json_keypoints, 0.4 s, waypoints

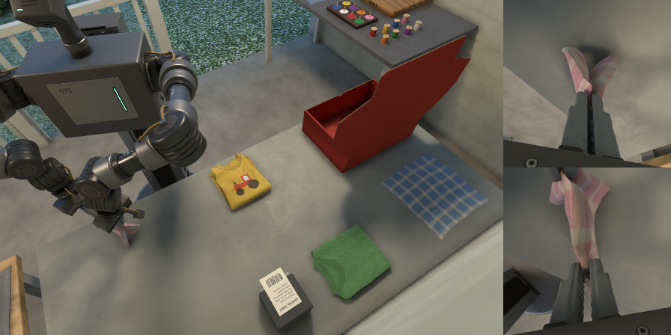R 389 -70 920, 12 21 -97, 87 -50 0, 8. L 439 18 919, -12 -21 -97, 87 -49 0, 3. Base. Camera 891 436 1777, -58 3 -82, 12 99 -5
{"right": {"points": [374.9, -94.7, 1036.1, 376.9, -62.5, 919.6, 401.5, -76.8, 919.6]}, "left": {"points": [453.8, 43.2, 1035.4, 448.7, 12.0, 919.1, 429.0, 23.2, 919.2]}, "base": [0.0, 0.0, 0.000]}

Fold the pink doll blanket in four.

{"right": {"points": [351.8, -83.5, 1038.5, 348.3, -53.2, 921.8, 372.1, -60.9, 921.8]}, "left": {"points": [400.5, 64.7, 1037.8, 400.8, 33.5, 921.5, 381.7, 39.5, 921.6]}}
